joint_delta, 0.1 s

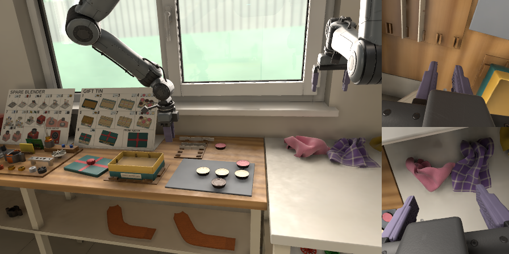R joints -17 1 0 123 8 -96 -8, 361 -262 274, 17 0 -98, 0 -100 0, 94. L joints 1 57 -50 96 -36 -38 1, 277 349 88, 11 0 -99, -99 0 -11, 26. Torso joints 759. Base. Camera -700 4 488, 91 24 -33, 23 -97 -6

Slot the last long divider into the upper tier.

R500499501500500500499500 L570425506435455472490500
